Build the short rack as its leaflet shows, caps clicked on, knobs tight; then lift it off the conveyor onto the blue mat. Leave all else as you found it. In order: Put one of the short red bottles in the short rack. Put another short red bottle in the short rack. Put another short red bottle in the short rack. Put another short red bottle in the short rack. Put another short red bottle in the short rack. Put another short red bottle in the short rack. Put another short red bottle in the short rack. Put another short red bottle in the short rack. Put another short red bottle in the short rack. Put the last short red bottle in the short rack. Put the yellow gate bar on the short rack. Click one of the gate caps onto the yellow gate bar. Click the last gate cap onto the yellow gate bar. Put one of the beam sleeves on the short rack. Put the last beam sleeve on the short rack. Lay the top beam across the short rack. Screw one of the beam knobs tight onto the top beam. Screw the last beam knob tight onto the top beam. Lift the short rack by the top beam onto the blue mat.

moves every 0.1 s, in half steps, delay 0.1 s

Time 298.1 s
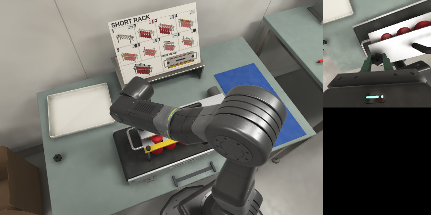C560 R483701341500600500599500511031e533586288

R502500498500536502500
R502500498500538502500
R502500500500538500500
R500500500500536500500
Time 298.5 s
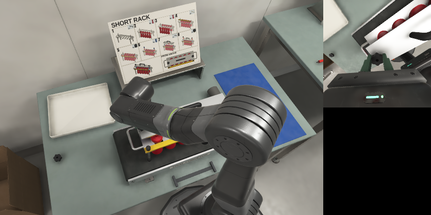C560 R483701341500600500598500483031e534586288

R500500500500536502500
R500500500500536502500
R500500498500536500500
R500500498500536500500
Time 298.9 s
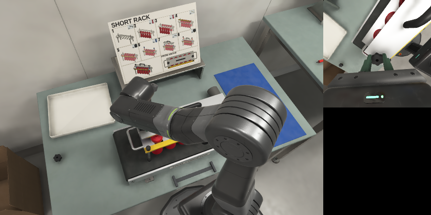C560 R483701341500600500590500456031e533586288

R500500498500536502500
R500500498500536502500
R500500498500536500500
R500500498500536500500
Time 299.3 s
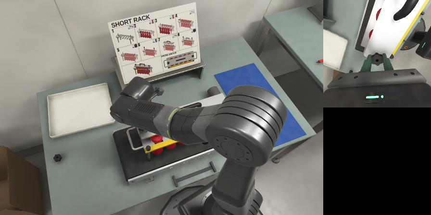C560 R483702341500600500574500433031e534586288

R500500498500536502500
R502500498500536502500
R500502498500536500500
R500502498500536500500
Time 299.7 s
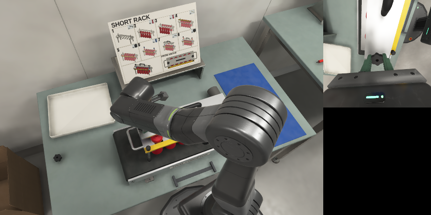C560 R483702341500600500553500415031e534586288

R500502498500536502500
R502502498500536502500
R500502498500530500500
R500502498500520500500
